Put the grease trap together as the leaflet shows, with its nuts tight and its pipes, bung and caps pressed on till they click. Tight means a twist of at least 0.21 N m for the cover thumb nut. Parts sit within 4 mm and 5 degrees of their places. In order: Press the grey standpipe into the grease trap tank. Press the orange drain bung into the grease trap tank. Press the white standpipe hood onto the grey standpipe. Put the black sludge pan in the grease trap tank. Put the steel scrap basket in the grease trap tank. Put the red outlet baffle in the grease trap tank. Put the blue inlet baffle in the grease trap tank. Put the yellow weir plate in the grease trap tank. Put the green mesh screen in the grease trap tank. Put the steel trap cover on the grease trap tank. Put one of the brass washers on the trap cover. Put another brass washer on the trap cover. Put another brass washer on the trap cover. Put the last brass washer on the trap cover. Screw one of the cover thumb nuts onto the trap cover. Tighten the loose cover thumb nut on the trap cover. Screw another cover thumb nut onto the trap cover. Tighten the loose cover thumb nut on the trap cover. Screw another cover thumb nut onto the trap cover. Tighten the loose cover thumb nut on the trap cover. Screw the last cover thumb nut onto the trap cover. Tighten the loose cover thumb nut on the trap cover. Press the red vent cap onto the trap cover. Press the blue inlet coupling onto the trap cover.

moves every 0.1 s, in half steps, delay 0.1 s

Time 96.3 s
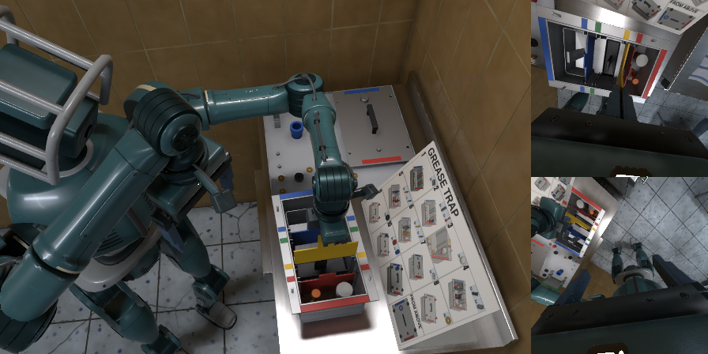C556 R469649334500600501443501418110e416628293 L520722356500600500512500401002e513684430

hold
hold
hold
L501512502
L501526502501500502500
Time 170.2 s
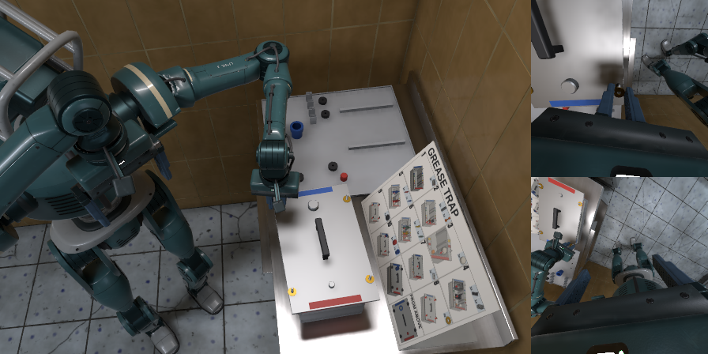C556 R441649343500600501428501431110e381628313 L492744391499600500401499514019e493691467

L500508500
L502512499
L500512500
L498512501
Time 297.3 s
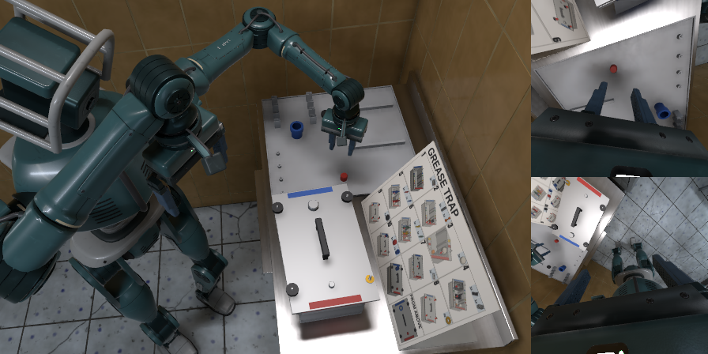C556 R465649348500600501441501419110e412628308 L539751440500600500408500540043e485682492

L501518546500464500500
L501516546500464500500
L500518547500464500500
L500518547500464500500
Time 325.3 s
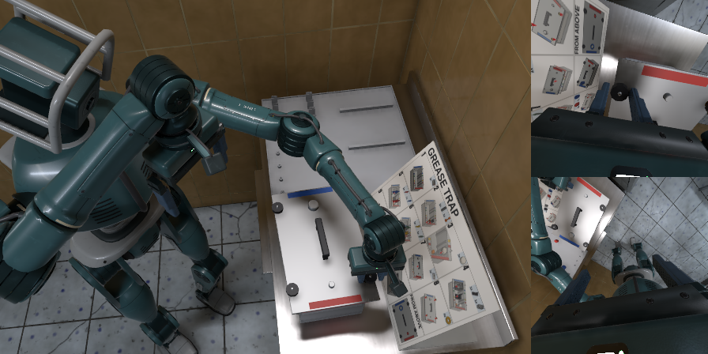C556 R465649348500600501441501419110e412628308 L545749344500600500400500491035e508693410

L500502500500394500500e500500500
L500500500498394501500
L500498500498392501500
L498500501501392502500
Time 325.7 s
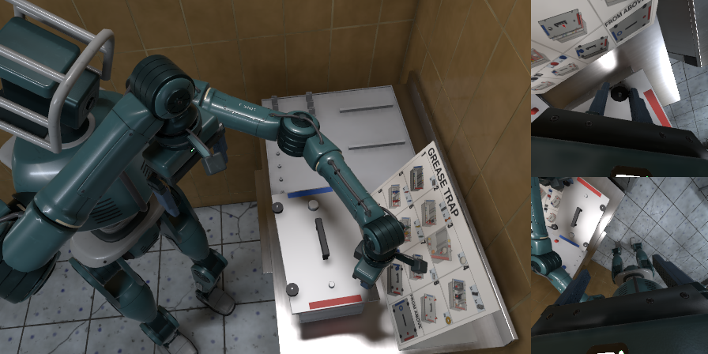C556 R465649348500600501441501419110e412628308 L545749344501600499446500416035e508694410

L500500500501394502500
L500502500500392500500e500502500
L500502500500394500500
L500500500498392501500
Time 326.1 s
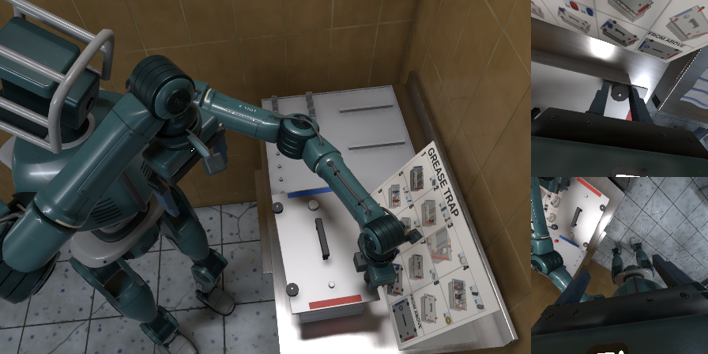C556 R465649348500600501441501419110e412628308 L545749344500600500525500403035e507695410

L500500500499392503500
L500500500501394502500
L500500500500392500500e502500499
L500500500500394500500
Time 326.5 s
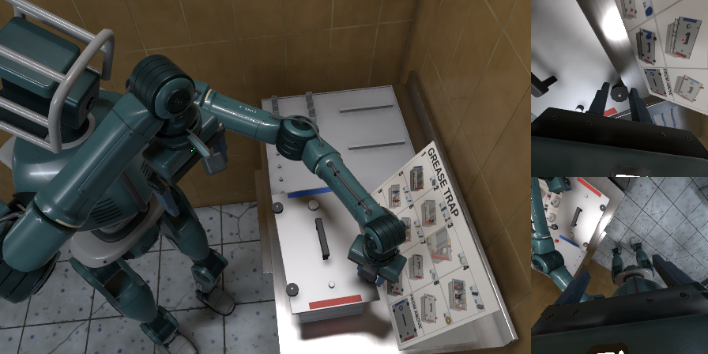C556 R465649348500600501441501419110e412628308 L545749344500600499588500453035e507697409

L500498500500408500489
L499500498500484500500
L500502500500564500500
L500502500500600500500
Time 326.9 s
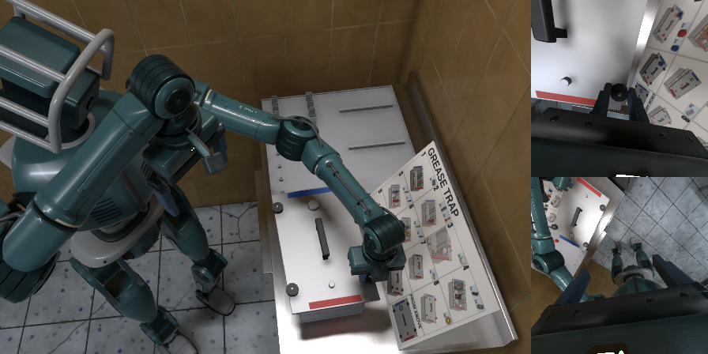C556 R465649348500600501441501419110e412628308 L545749344500600499600500503028e507697410

L500500500500606500500
L500500500499608498496e505488502
L500500500499608498500
L500500500499610498500
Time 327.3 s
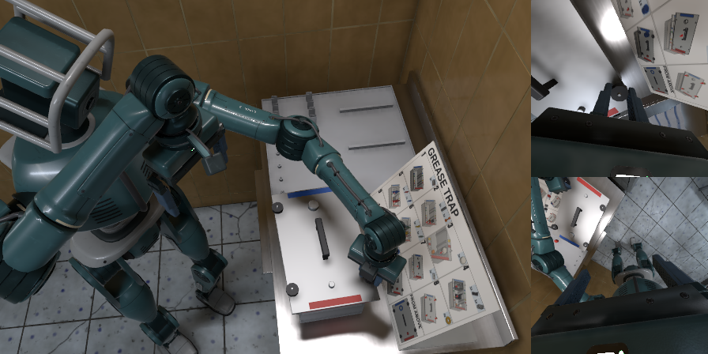C556 R466649348500600501441501419110e412628308 L545749344500600499573500432027e507696410

L500500500499608498500
L498500501499608498500
L498500501499608498500
L498500501500608500500e503490501
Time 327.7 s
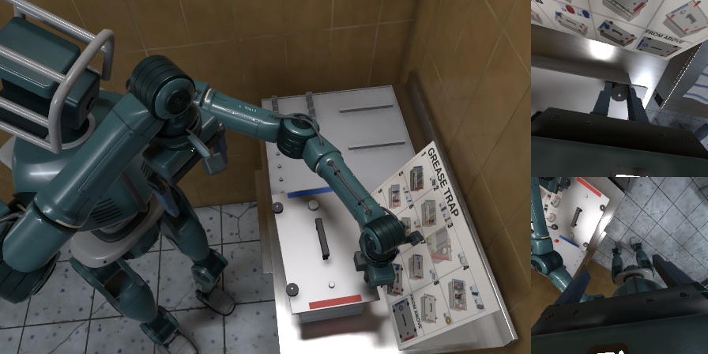C556 R466649348500600501441501419110e412628308 L545749344500600499499499400027e507695410

L498500501500606500500
L498500501500606500500
L499500503502608499500
L499500503501608497500
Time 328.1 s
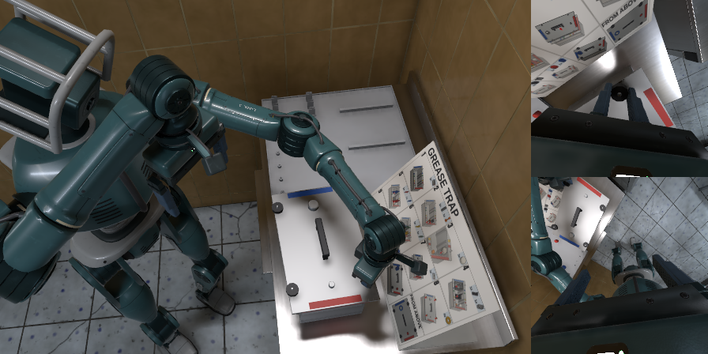C556 R466649348500600501441501419110e412628308 L545749344500600499427499432027e508694410

L499500503499610498500e504494503
L501500502500610500500
L501500502502606499500
L501500502501606497500
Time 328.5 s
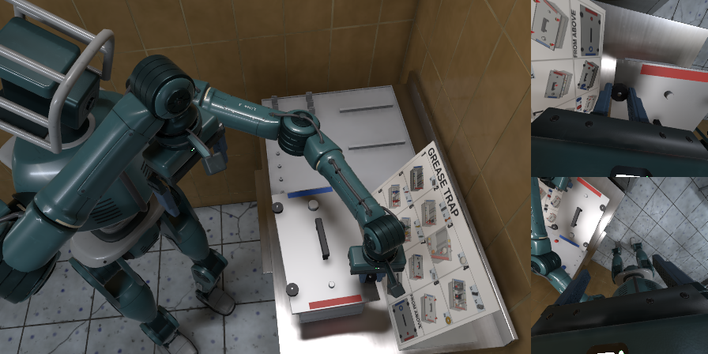C556 R465649348500600501441501419110e412628308 L545749344500600499400500508027e508693410

L501500502499606498500e503492505
L501500502499608498500
L501500502499606498500
L501500502499608498500
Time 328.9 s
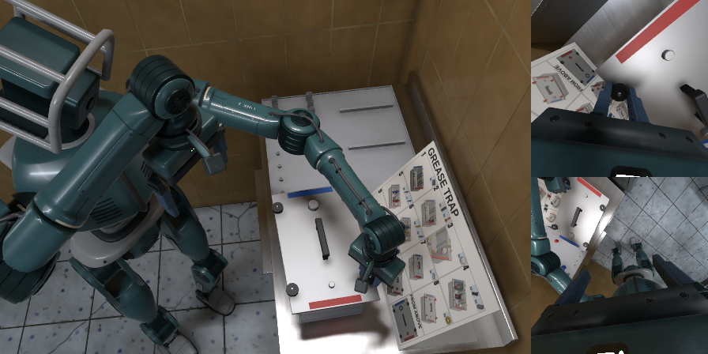C556 R465649348500600501441501419110e412628308 L545749344500600499437501578027e508692410

L501500502499608498500
L501500502499608498500e502494504
L500500500499606498500
L500500500499608498500
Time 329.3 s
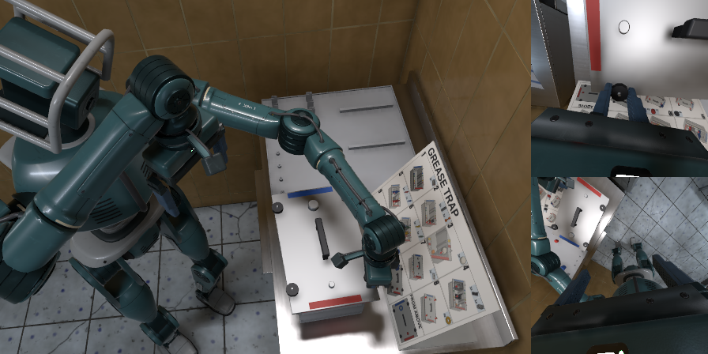C556 R465649348500600501441501419110e412628308 L545749344500600499513501599027e508692410

L500500500499600498500
L500500500499560498500
L500500500500522500500
L500500500500504500500
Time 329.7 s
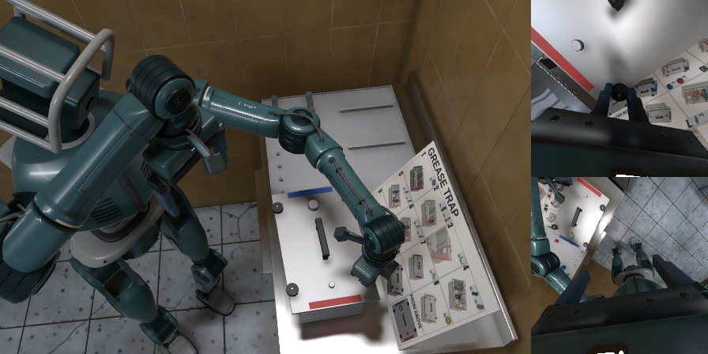C556 R465649348500600501441501419110e412628308 L545749344500600499572500569027e508691410

hold
L500500500500492500514
L500500500500454500508e501494502
L500500500500414500500
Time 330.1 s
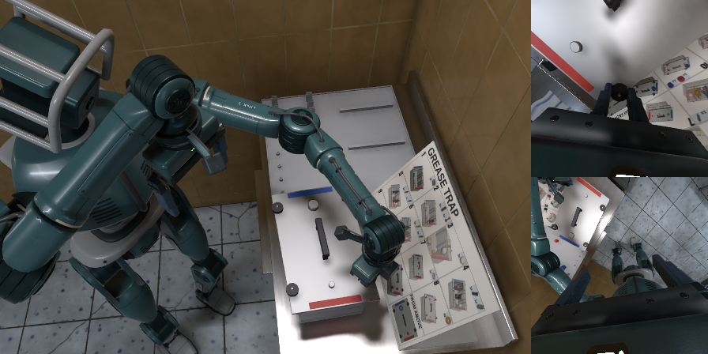C556 R465649348500600501441501419110e412628308 L545749344500600499572500570029e508691410

L500500500500398500500
L500500500501396502500
L500500500499394503500
L500500500500392500500e501498502
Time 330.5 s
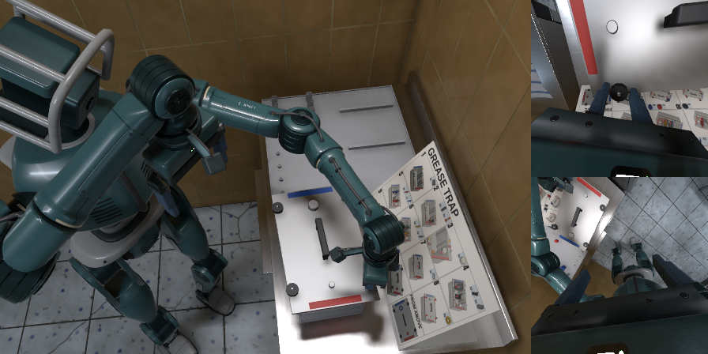C556 R465649348500600501441501419110e412628308 L545749344500600499509501600035e508692410

L500500500500394500500
L500498500500394500500
L500502500501394502500
L500500500501392502500
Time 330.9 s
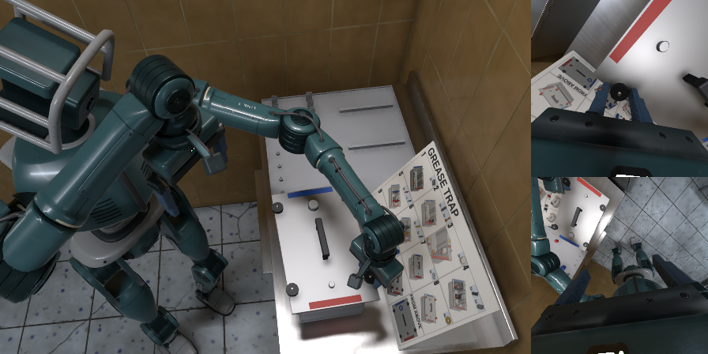C556 R465649348500600501441501419110e412628308 L545749344501600499434501575035e508692411

L500500500500394500500
L500500500500394500500e500500500
L500500500501394502500
L500500500498394501500
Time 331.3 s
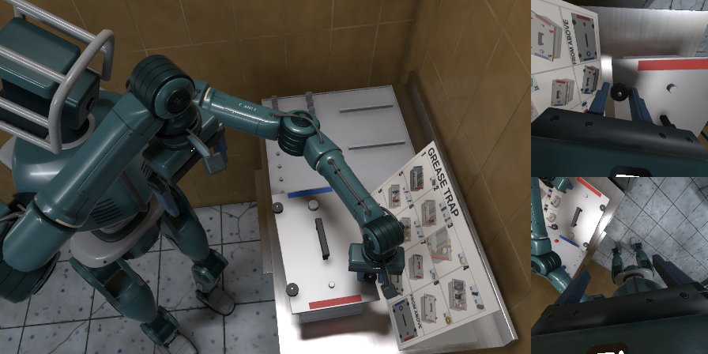C556 R465649348500600501441501419110e412628308 L545749344501600500400501503035e508693410

L500502500500394500500
L501500502501396502500e499500498
L500500500501396502500
L500498500500394500500
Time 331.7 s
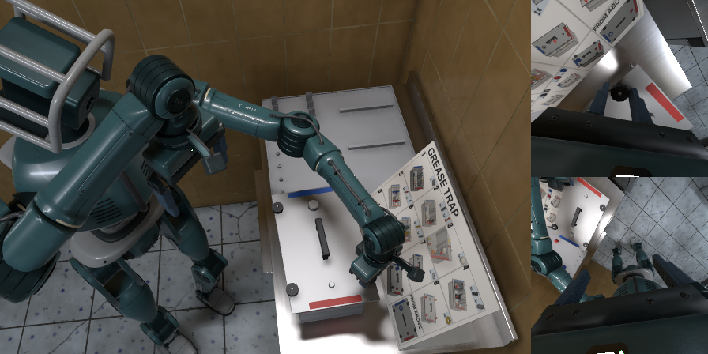C556 R465649348500600501441501419110e412628308 L545749344500600500429500430035e508694410

L498500501500392500500
L500500500500394500500
L500502500498394501500e502502499
L500500500500392500500
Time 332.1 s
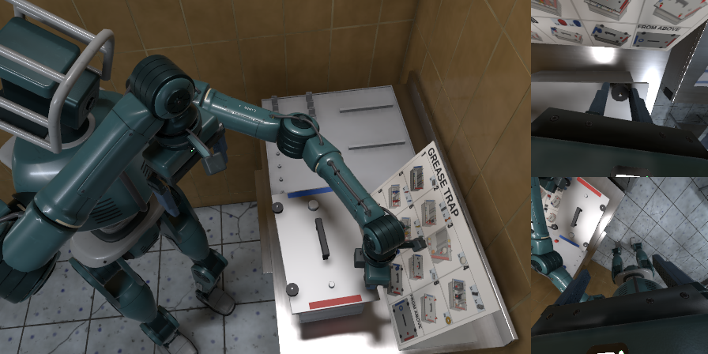C556 R465649348500600501441501419110e412628308 L545749344500600500501500400035e507695410

L500500500500394500500
L499500498500394500500
L500500500499394503500e500502500
L500500500498408501465
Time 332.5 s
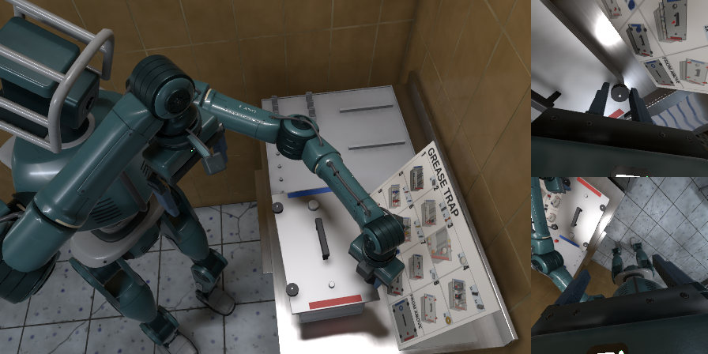C556 R465649348500600501441501419110e412628308 L545749344500600500573499432035e507696410

L500500500500482500500
L500500500502562499500
L500500500500598500500
L500500500500604500500
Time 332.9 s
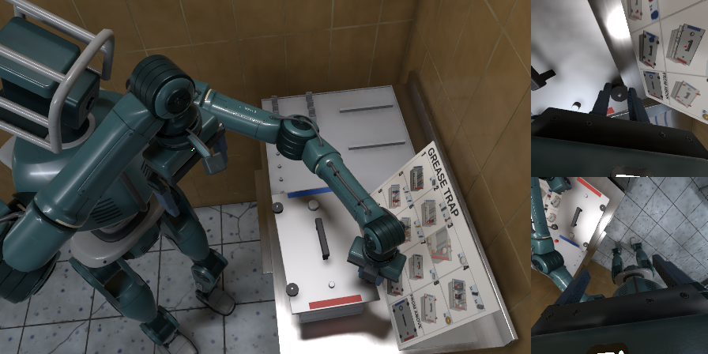C556 R465649348500600501441501419110e412628308 L545749344500600499583499444029e507696410

L500500500499606498500e504490503
L498500501499606498500
L498500501499604498500
L498500501500604500500
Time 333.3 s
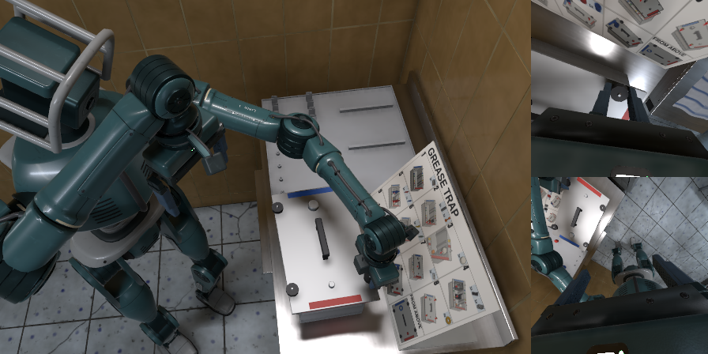C556 R466649348500600501441501419110e412628308 L545749344500600500518499402029e507695410

L498500501500604500500
L498500501500604500500
L498500501499606498500e504492507
L498500501499606498500
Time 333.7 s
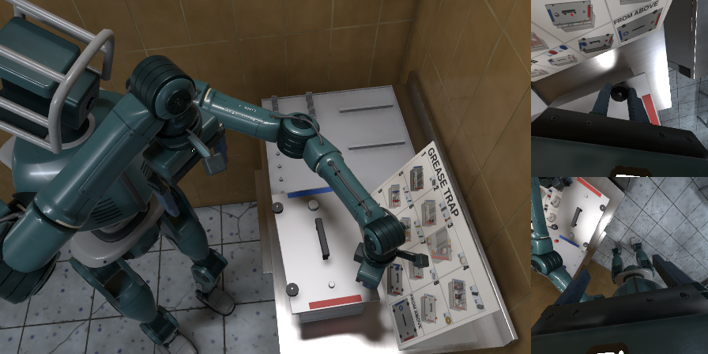C556 R466649348500600501441501419110e412628308 L545749344500600500443500418029e507695410

L499500503500604500500
L499500503500602500500
L499500503502604499500
L501500502501600497500e501494502
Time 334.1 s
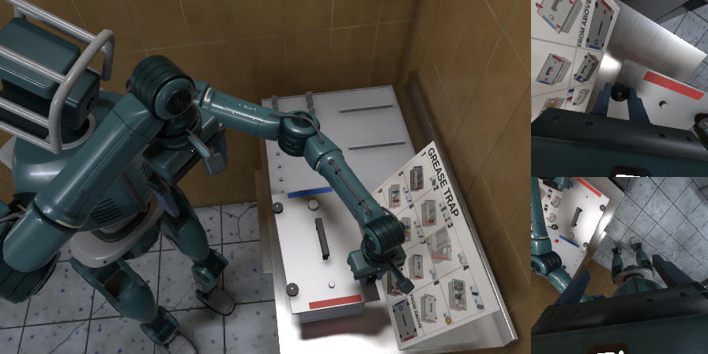C556 R466649348500600501441501419110e412628308 L545749344500600499401500483029e508694410

L501500502499582498500
L501500502499566498500
L501500502499558498500
L501500502499556498500
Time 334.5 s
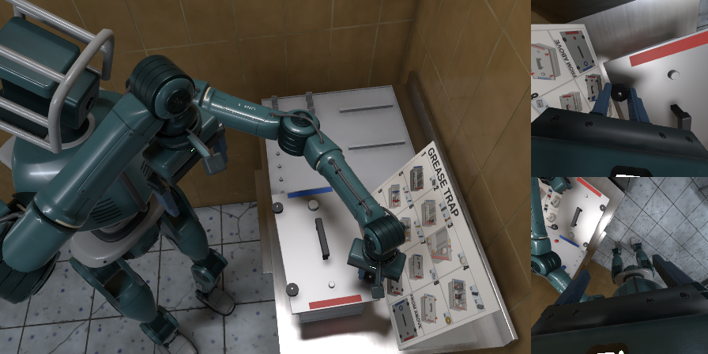C556 R465649348500600501441501419110e412628308 L545749344500600499408500540029e508693410

L501500502499554498500
L501500502499554498500
L501500502499556498500e503492505
L501500502499554498500
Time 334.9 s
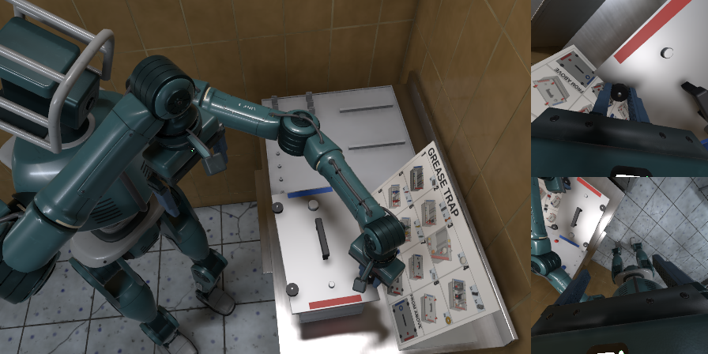C556 R465649348500600501441501419110e412628308 L545749344500600499436500577029e508693410

L501500502499542498500
L498500501500528500500
L498500501500520500500
L498500501500518500500
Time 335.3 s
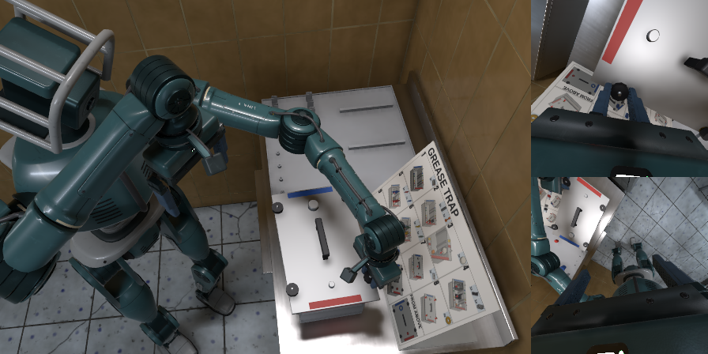C556 R466649348500600501441501419110e412628308 L545749344500600499461501592029e508692411

L498500501500518500500
L498500501500520500500
L498500501500534500500
L500500500500546500500
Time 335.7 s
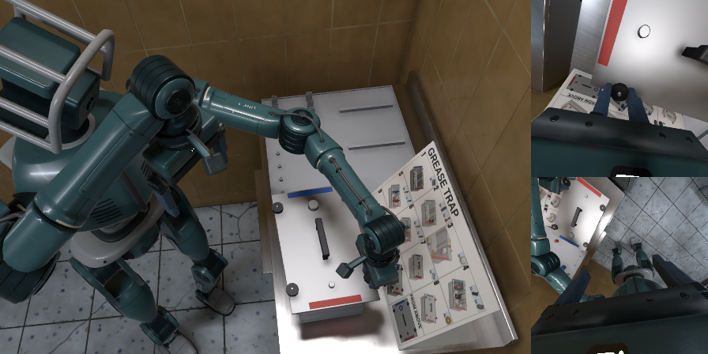C556 R466649348500600501441501419110e412628308 L545749344500600499478501597027e508692411

L500500500500554500500
L500500500500500500500
hold
hold
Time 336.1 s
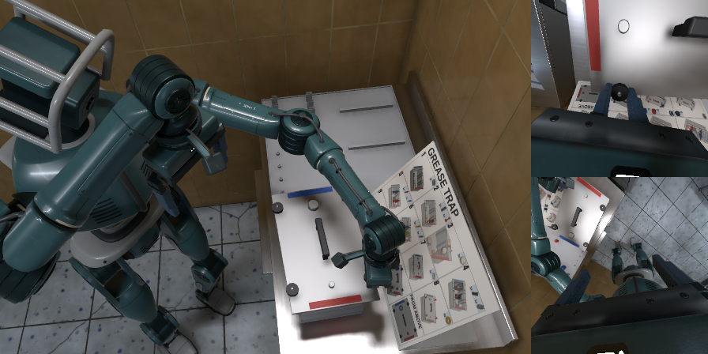C556 R465649348500600501441501419110e412628308 L545749344500600499499501600027e508692410

hold
hold
L500500500500498500515
hold
hold
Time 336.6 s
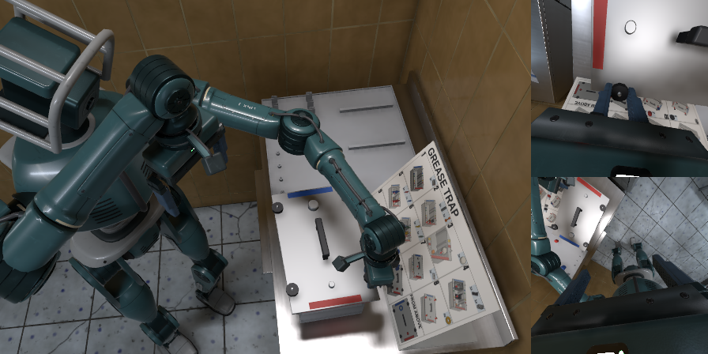C556 R465649348500600501441501419110e412628308 L545749344500600499495501600028e508692410

hold
hold
L500490500
L500476500
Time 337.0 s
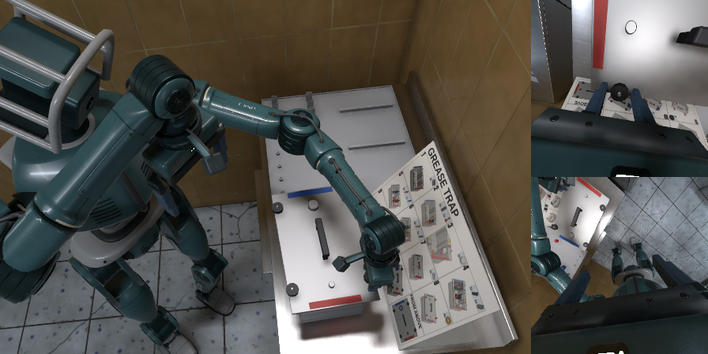C556 R465649348500600501441501419110e412628308 L545749344500600499494501600042e508692410

L506462512500494500500
L514456531500488500500
L522472556500480500500
L531498581500472500494
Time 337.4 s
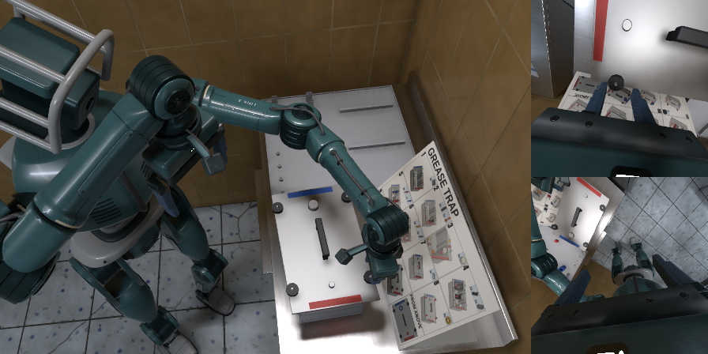C556 R465649348500600501441501419110e412628308 L546742347500600499490501599042e509689413

L531520599501466502500e511506587
L528530603501464502500
L520534600500464500500
L512538602500464500500
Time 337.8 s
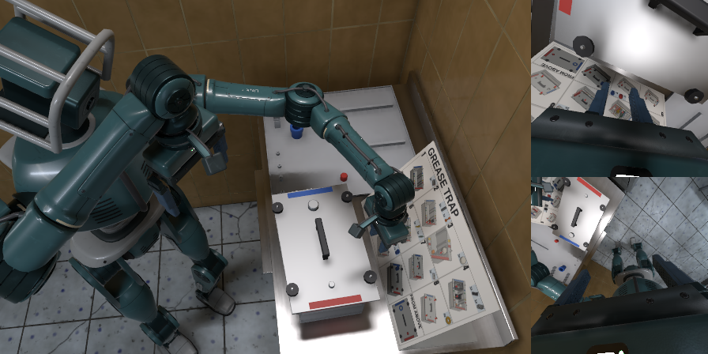C556 R466649348500600501441501419110e412628308 L553744367500600499466501594036e512690431

L506538603501464502500
L499538602501464502500
L492538603500462500500
L485536598500464500500
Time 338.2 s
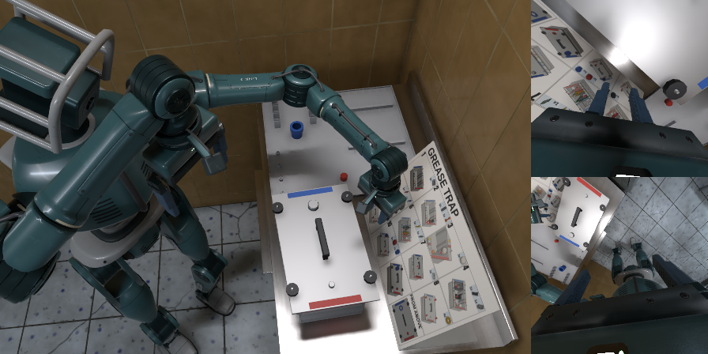C556 R465649348500600501441501419110e412628308 L554753389500600500441500581036e509694450

L476536598501464502500
L470536599501464502500
L465536594500464500500
L460536593502466499500
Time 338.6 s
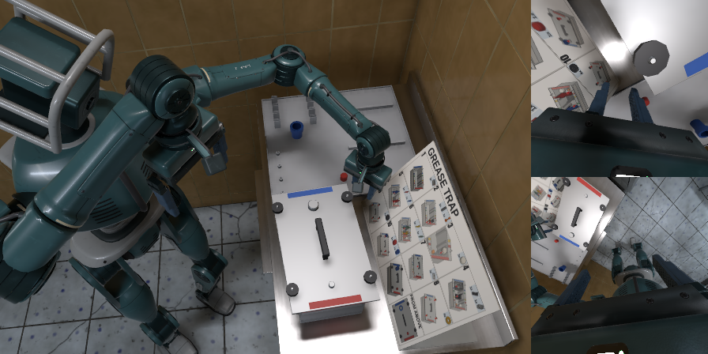C556 R465649348500600501441501419110e412628308 L550761411500600499421500561036e502694469

L458534585503470501500
L462528567501476502500
L474526545500482500500
L488524520
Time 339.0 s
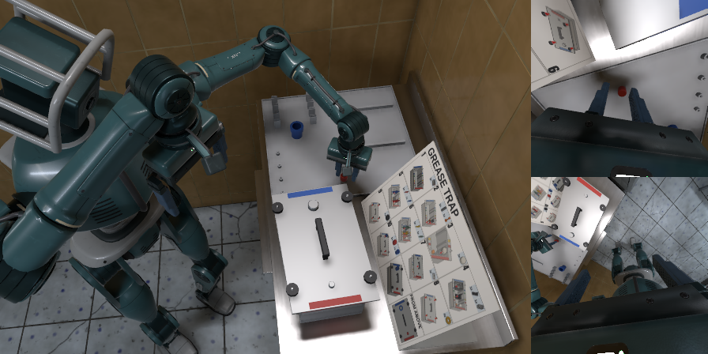C556 R465649348500600501441501419110e412628308 L541768429500600500409500542036e493690483

L496520506
L500512500
L500506500
hold
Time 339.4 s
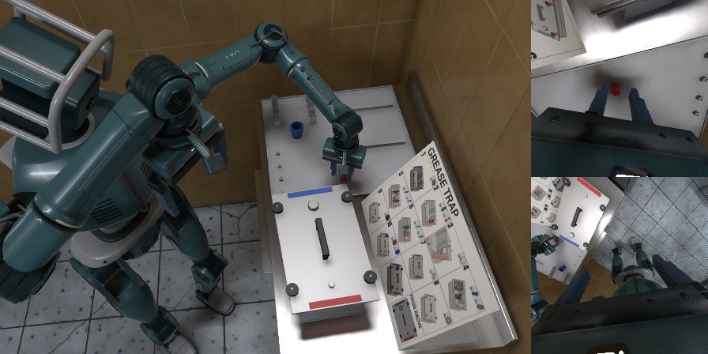C556 R466649348500600501441501419110e412628308 L539772432500600500408500538036e492690485

hold
L501502502
L505510506
L509522513
L513536520
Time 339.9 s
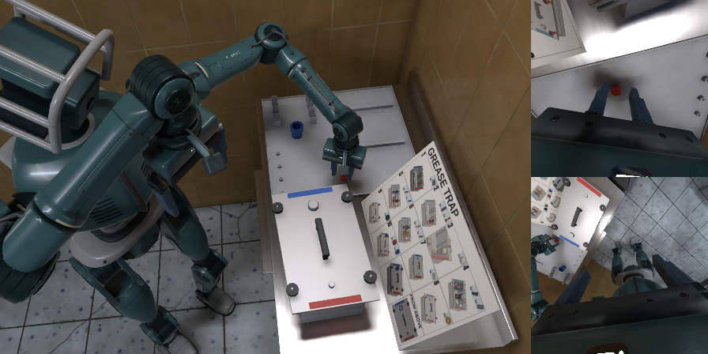C556 R465649348500600501441501419110e412628308 L540774433500600500408500538036e492690485

L515544521
L509538513e510506488
L505524504500500500500
L503512501
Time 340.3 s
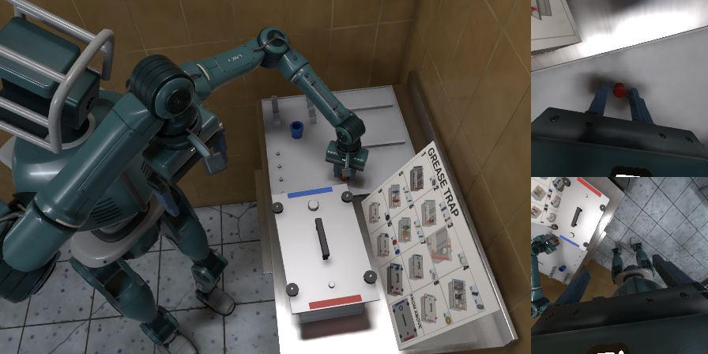C556 R465649348500600501441501419110e412628308 L542781436500600500408500538036e493692483

L498508501
L500504500
hold
L500500500
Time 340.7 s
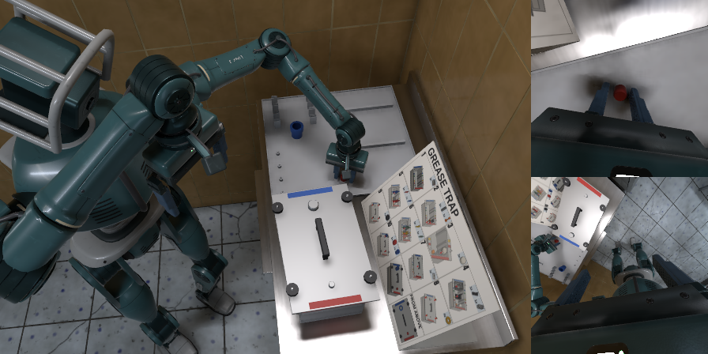C556 R465649348500600501441501419110e412628308 L542784437500600500408500538036e494693482

L500500500500500500464
hold
hold
hold
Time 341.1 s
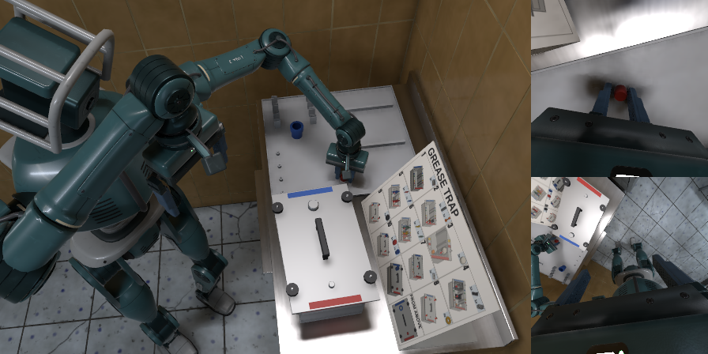C556 R465649348500600501441501419110e412628308 L543784437500600500408500538024e494693482

hold
hold
L500498500
L498486501
L500466500
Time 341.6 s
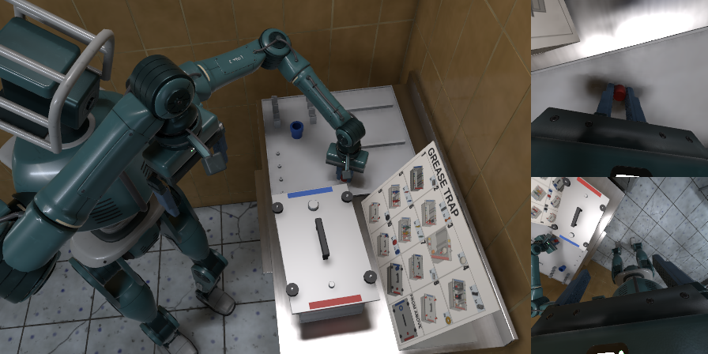C556 R465649348500600501441501419110e412628308 L542784437500600500408500538021e494693482

L500438500
L499414498
L501404488
L505402475499500503500
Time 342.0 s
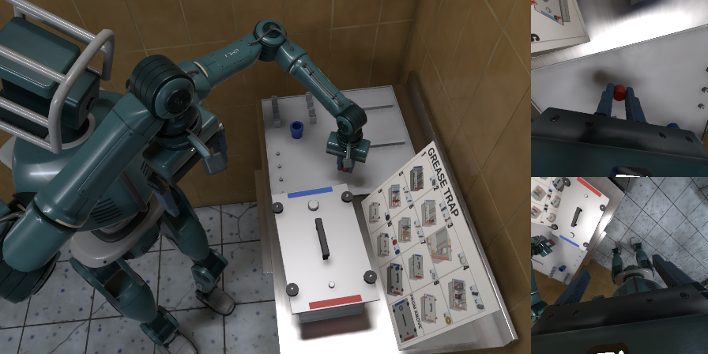C556 R465649348500600501441501419110e412628308 L543768436501600500408500538021e491689486

L512418449
L516434422
L516444409
L513448403
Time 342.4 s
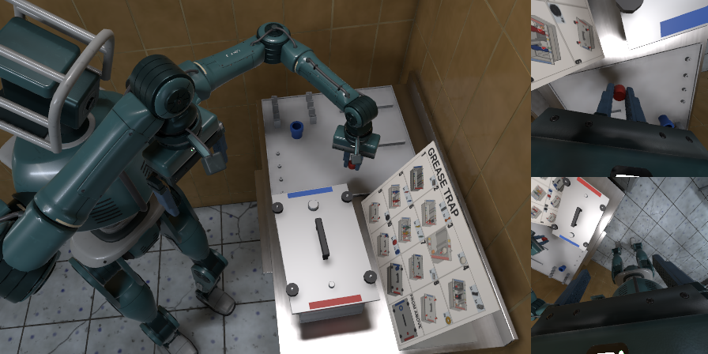C556 R465649348500600501441501419110e412628308 L545751423499600500408499538021e495688482

L508456402
L505464401e539500428
L498474395
L492484392
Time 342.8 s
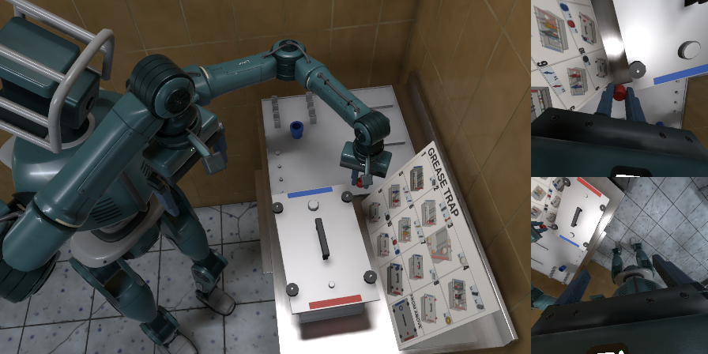C556 R465649348500600501441501419110e412628308 L547742402499600500408499538021e504690467

L485492393
L478496397
L472498397
L467498396
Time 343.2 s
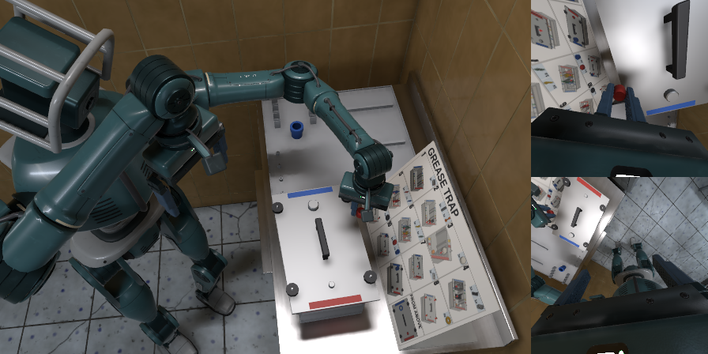C556 R465649348500600501441501419110e412628308 L542740378499600500408499538021e510691449

L459498399e506500420
L455498404e503496422
L449498405500502500500e496500423
L445500411e493500425
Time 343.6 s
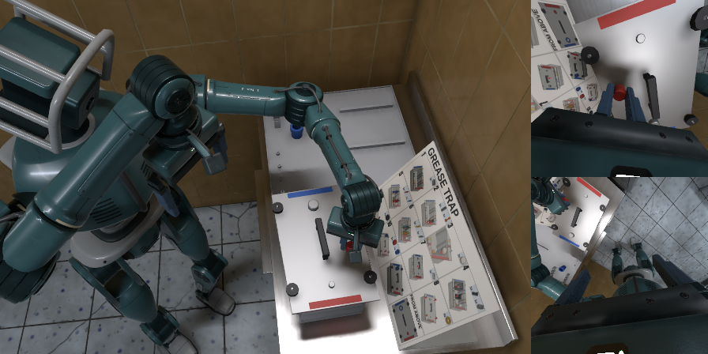C556 R465649348500600501441501419110e412628308 L533740356500600500408500538021e511691430

L450506425
L459514442
L477520469
L493522490
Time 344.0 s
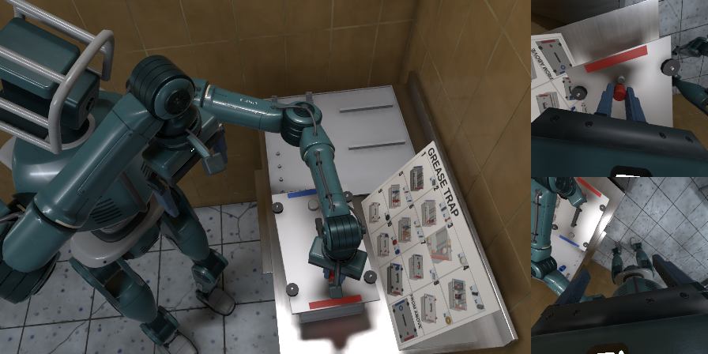C556 R465649348500600501441501419110e412628308 L523741341499600500408499539021e510692416

L500516500
L501508502
hold
L500500500
